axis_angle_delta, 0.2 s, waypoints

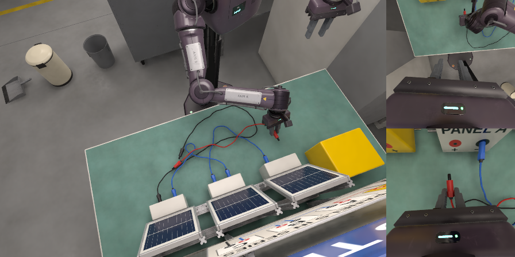R 551 -119 87, 33 -9 -94, -24 -97 1, 18. L 424 53 481, 8 -6 -99, -48 -88 1, 36. Base. Camera 661 -612 1092, -33 19 -92, 61 79 -6

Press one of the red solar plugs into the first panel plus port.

right position: 0.0 0.0 0.0; rotation: 0.94 0.04 -0.35 0.2; gripper: 0.0
left position: 0.0 0.0 0.0; rotation: 0.81 -0.56 0.16 0.6
base: 1.2 2.9 -3.6
